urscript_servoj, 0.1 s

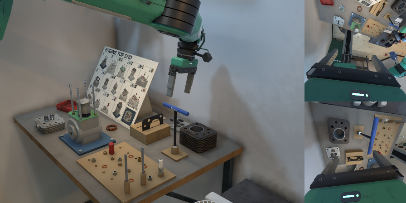R joints 63 54 -82 81 85 -82 -64, 582 -402 205, -20 8 -98, -98 0 20, 110. L joints 112 -3 -119 51 -27 103 -135, 603 -61 558, -55 -7 -83, -1 -100 9, 110. Torso joints 821. Base. Camera -348 -987 610, 74 56 -38, 60 -80 -1
servoj([1.0924, 0.9411, -1.4228, 1.4067, 1.4875, -1.4314, -1.1168]) # right
rq_move(0) # right
servoj([1.9491, -0.0578, -2.0761, 0.8849, -0.4733, 1.7932, -2.3556]) # left
rq_move(0) # left
set_torso([0.821])
set_base([0.000, 0.000, 0.0000])

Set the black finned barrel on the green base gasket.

servoj([1.0667, 0.9666, -1.4178, 1.3451, 1.4011, -1.2945, -1.0016]) # right
servoj([1.9488, -0.0578, -2.0761, 0.8832, -0.4733, 1.7948, -2.3565]) # left
